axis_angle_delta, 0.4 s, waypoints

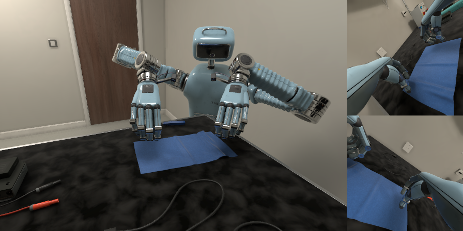R 671 -59 61, 0 0 -100, 90 44 0, 26, tips 16 67 127, 25 110 127, 6 110 127, -11 111 122, -27 114 106. L 574 137 61, 3 -2 -100, -100 0 -3, 27, tips 16 -67 127, 25 -110 127, 6 -111 127, -12 -111 122, -28 -114 106. Camera 1134 183 334, -86 -33 -38, -36 93 1

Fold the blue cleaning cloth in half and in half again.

right position: 2.7 -2.2 0.1; rotation: 0.06 0.00 1.00 9.5; gripper: 2.6; index: 0.0 0.0 0.0; middle: 0.0 0.0 0.0; ring: 0.0 0.0 0.0; little: 0.0 0.0 0.0
left position: -1.2 -0.3 0.0; rotation: 0.00 0.07 1.00 16.6; gripper: 2.6; thumb: 0.0 0.0 0.0; index: 0.0 0.0 0.0; middle: 0.0 0.0 0.0; ring: 0.0 0.0 0.0; little: 0.0 0.0 0.0
